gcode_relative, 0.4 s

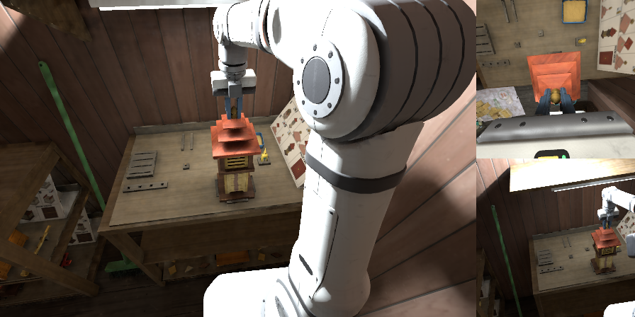R 517 105 372, 0 0 -100, 4 -100 0, 18. Head -6 46. Camera 4 142 722, 69 -7 -72, -10 -100 0

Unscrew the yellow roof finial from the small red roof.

G91 G1 X0.0 Y0.0 Z0.0 A0.0 B0.0 C3.3 S12.7
